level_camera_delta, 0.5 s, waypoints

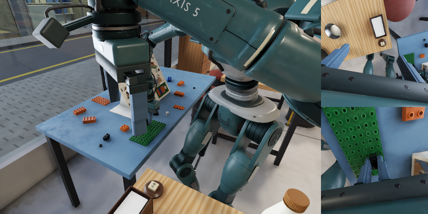R -62 534 780, -1 100 0, -87 -1 50, 14. L -61 165 277, 0 100 0, -50 0 87, 110. Base. Camera 575, 0 50 86, 100 0 0

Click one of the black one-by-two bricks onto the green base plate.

R501509498500500500486 L500500500 B500500500
